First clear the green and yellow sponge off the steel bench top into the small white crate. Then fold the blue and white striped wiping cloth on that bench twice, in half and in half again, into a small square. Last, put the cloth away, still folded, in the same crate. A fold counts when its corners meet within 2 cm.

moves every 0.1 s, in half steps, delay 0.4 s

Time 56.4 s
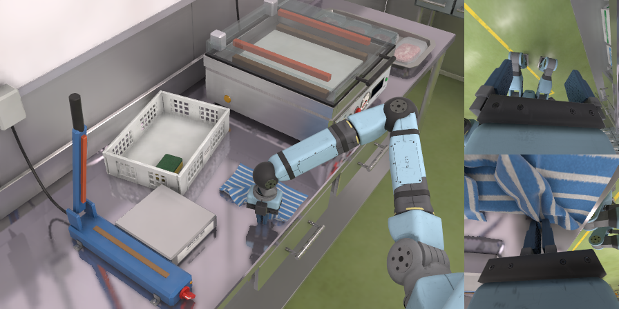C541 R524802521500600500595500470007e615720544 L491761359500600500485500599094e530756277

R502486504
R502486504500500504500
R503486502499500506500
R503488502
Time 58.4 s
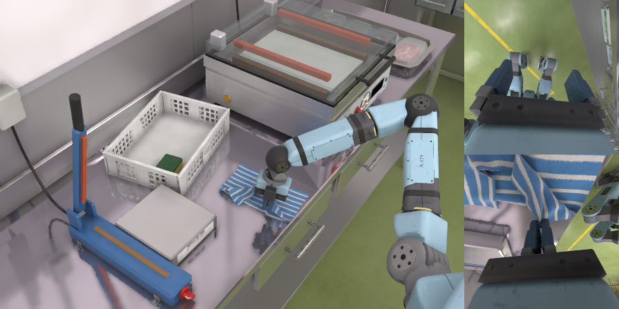C541 R528790523487599494595511471006e627714540 L491760359500600500485500599094e530756277

R518486509492498514500
R518486509492496514500
R522486511494496515500
R522486511494498515500
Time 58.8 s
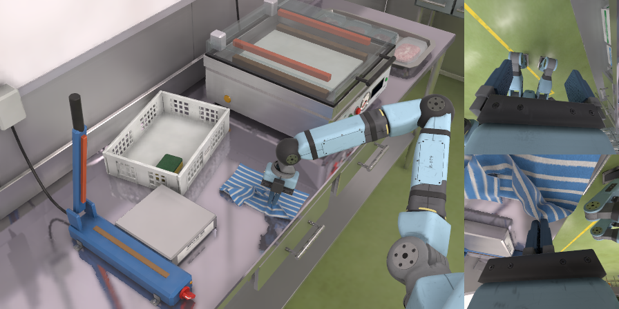C541 R531785525478597489594518472003e636713538 L491761359500600500485500599094e530756277

R523486512494498515500
R523490512493496516500
R523494512491496515500
R525496513492498514500
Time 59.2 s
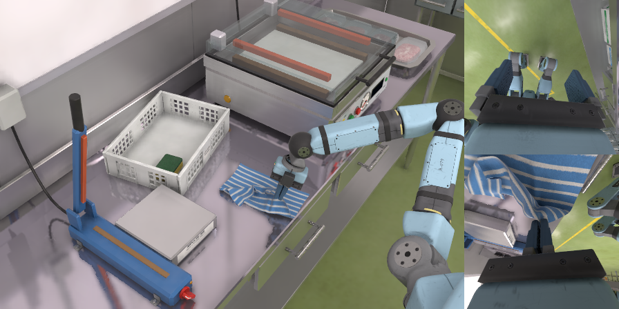C541 R536782527467593483592528473003e649716535 L491761359500600500485500599094e530756277

R523498512495498513500
R522500511495496513500
R521504512493496512500
R521508512493498512500
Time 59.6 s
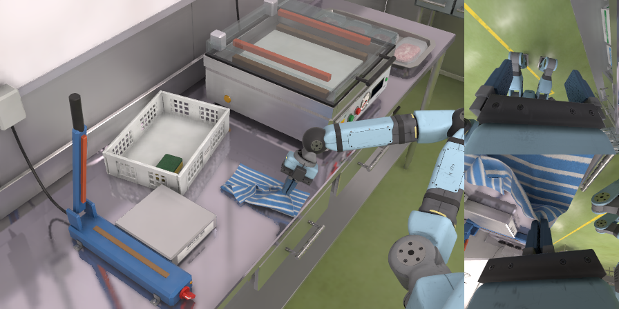C541 R542780530456587476589537473003e660722532 L491761359500600500485500599094e530756277

R521510512495498513500
R522512511495496513500
R522514511493496512500
R515514509495498509500
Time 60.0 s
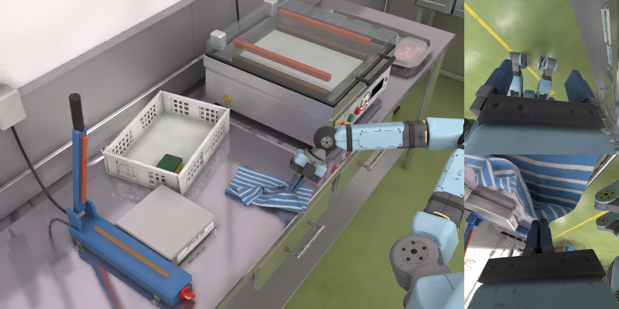C541 R546781532450581471586544473003e666727530 L491761359500600500485500599094e530756277

R510510506499500506500
R505506503498500503500
hold
R500500500
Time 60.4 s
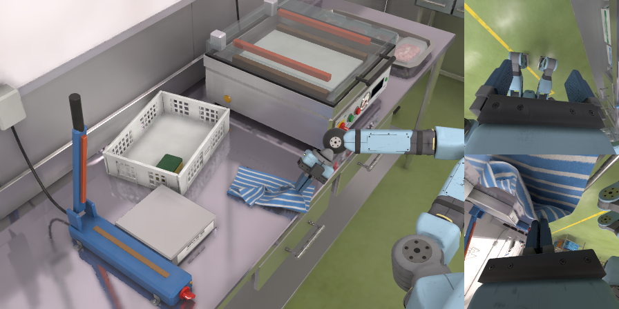C541 R550783535443575466582551473003e673735528 L491760359500600500485500599094e530756277

hold
R502500501
R505500503
R509502505501498503500
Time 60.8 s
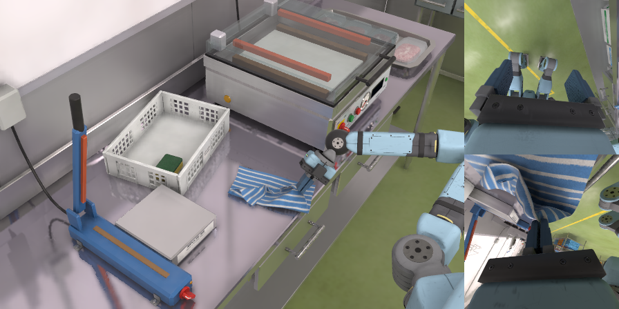C541 R551785535441573465581552472003e675738527 L491761359500600500485500599094e530756277

R515506509
R519508511499498502500
R519508511499498502500
R519510511501498503500
